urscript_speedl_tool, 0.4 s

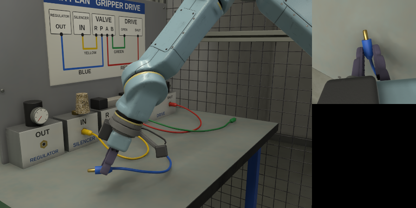R -106 260 561, -43 90 -6, -13 1 99, 15. Base. Camera 324, 0 21 98, 100 0 0

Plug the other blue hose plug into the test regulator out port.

speedl(in_tool([0.154, 0.151, -0.040, -0.20, 0.03, 0.69]), a=5)
rq_move(255)
set_base([0.000, 0.000, 0.000])
